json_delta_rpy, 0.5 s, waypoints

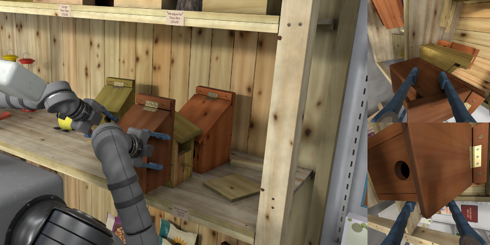R 567 -29 1188, 93 6 -36, 36 0 93, 75. L 565 144 1199, 78 -17 -61, 62 0 79, 58. Camera -342 -690 1599, 81 52 -27, 55 -83 5

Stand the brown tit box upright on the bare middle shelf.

{"right": {"position": {"x": -1.8, "y": 129.5, "z": -18.9}, "rotation": {"roll": 0.2, "pitch": -2.3, "yaw": 2.2}}, "left": {"position": {"x": 11.5, "y": 108.5, "z": -21.5}, "rotation": {"roll": 1.5, "pitch": -0.6, "yaw": -1.5}}}
